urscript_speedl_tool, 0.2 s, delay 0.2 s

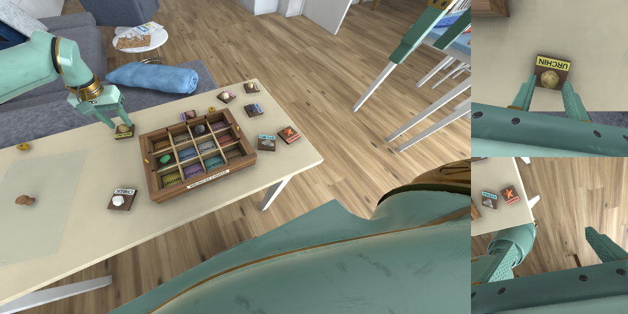R 337 144 312, 0 100 0, 92 0 40, 110. L -382 392 357, -1 100 -1, -98 -1 -19, 42. Base. Camera 1229, 0 86 50, 100 0 0

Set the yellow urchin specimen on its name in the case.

speedl(in_tool([0.000, 0.000, 0.000, 0.00, 0.00, 0.00]), a=5) # right
rq_move(0) # right
speedl(in_tool([-0.001, 0.000, 0.013, 0.00, 0.00, 0.00]), a=5) # left
rq_move(155) # left
set_base([0.000, 0.000, 0.00])
